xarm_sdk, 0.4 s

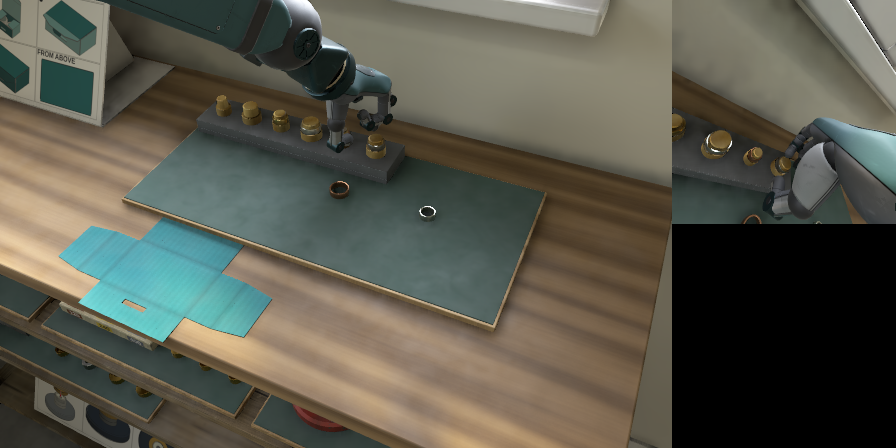R 708 -112 62, 0 0 -100, 98 -19 0, 19, tips 17 23 106, 17 71 108, 6 43 72. Camera 170 -525 584, 53 46 -71, 62 -79 -5
arm.set_servo_cartesian([708.2, -111.8, 61.7, 180.0, -0.1, 78.8])
arm.set_gripper_position(166)
arm.move_thumb(16.8, 23.2, 106.2)
arm.move_index(16.8, 70.6, 107.7)
arm.move_middle(6.2, 43.4, 72.0)

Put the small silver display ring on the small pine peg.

arm.set_servo_cartesian([685.2, -202.5, 60.2, 179.9, -0.1, 70.6])
arm.set_gripper_position(167)
arm.move_thumb(16.7, 22.7, 105.8)
arm.move_index(16.7, 71.2, 106.9)
arm.move_middle(5.7, 43.5, 73.4)
